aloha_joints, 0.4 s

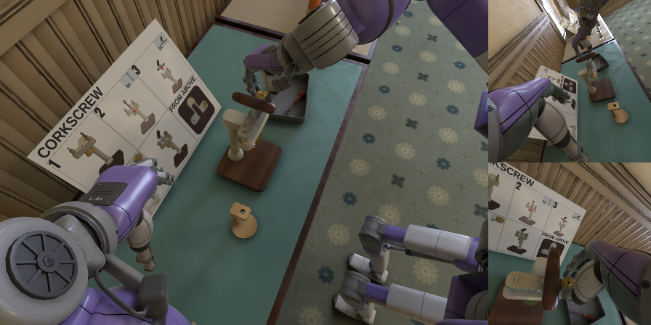R joints 146 25 -94 103 -106 94 -85, 553 -39 237, 0 0 -100, 95 -32 0, 18, tips 14 30 124, 22 61 125, 6 64 125, -10 43 56. L joints 126 52 -47 74 103 -103 -33, 545 291 328, 0 0 -100, -46 89 0, 96, tips 15 12 123, 24 -105 124, 6 -106 125, -10 -40 66. Torso joints 305. Camera 375 329 702, 25 -40 -88, -88 -48 -3
[2.191, 0.914, -0.823, 1.296, 1.794, -1.797, -0.578, 1.00, 0.015, 0.012, 0.123, 0.024, -0.105, 0.124, 0.006, -0.106, 0.125, -0.010, -0.040, 0.066, 2.555, 0.431, -1.647, 1.802, -1.853, 1.642, -1.477, 0.18, 0.014, 0.030, 0.124, 0.022, 0.061, 0.125, 0.006, 0.064, 0.125, -0.010, 0.043, 0.056, 0.305]

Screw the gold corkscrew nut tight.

[2.192, 0.914, -0.823, 1.300, 1.794, -1.797, -0.574, 1.00, 0.015, 0.013, 0.123, 0.024, -0.106, 0.125, 0.006, -0.106, 0.125, -0.010, -0.040, 0.066, 2.562, 0.348, -1.664, 1.721, -1.810, 1.788, -1.257, 0.02, 0.017, 0.066, 0.107, 0.020, 0.042, 0.118, 0.005, 0.044, 0.116, -0.010, 0.043, 0.056, 0.305]
